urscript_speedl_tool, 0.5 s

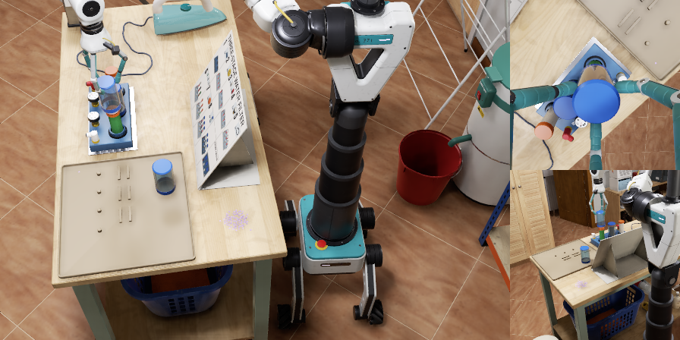R -426 1302 1357, 0 100 0, -93 0 -36, 53, tips 0 -31 199, 28 17 199, -29 18 199. Base. Camera 2414, 1 78 62, 100 -1 0

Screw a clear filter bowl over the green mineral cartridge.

speedl(in_tool([0.001, -0.005, 0.068, -0.02, 0.00, 0.00]), a=5)
rq_move(199)
set_thumb([0.000, 0.000, 0.000])
set_index([0.000, 0.000, 0.000])
set_middle([0.000, 0.000, 0.000])
set_base([0.000, 0.000, 0.000])
